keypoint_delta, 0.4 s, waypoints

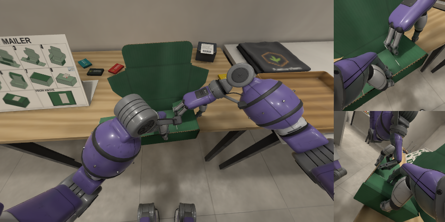R 82 411 262, -17 98 -2, -98 -17 -12, 55, tips 15 10 124, 23 80 126, 6 80 125, -10 41 62. L -4 423 186, 23 93 -28, -1 -29 -96, 0, tips 15 -39 124, 23 -52 126, 5 -51 125, -10 -43 56. Base. Head 0 55. Camera 1260, 0 82 57, 100 0 0

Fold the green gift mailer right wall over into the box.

R484517498535489505559519508t500509500i500496500m500496500r500500500 L501503500500498495500500503t502465481i496516494m500505498r500500500 B500500500 E501499
